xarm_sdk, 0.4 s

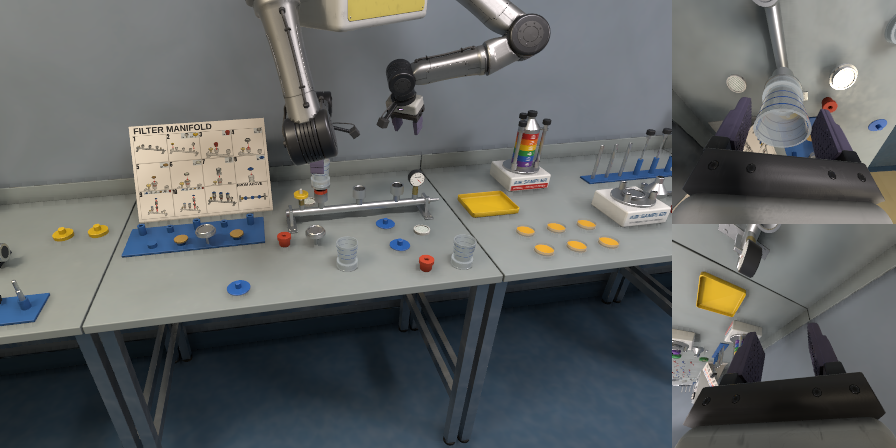R -10 -209 280, 9 -41 -91, 98 21 0, 53. L 115 35 198, 0 0 -100, -58 82 0, 72. Base. Camera -786 846 732, 61 -59 -52, -70 -71 -1
right.set_servo_cartesian([-9.8, -209.3, 279.6, 180.0, 25.0, 102.0])
right.set_gripper_position(483)
left.set_servo_cartesian([115.0, 35.5, 198.1, -179.9, 0.0, -144.7])
left.set_gripper_position(652)
base.move(0.0, 0.0, 0.0)

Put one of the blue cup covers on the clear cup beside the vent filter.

left.set_servo_cartesian([114.9, 49.3, 232.1, -180.3, 0.2, -144.7])
base.move(0.0, -0.1, 0.0)
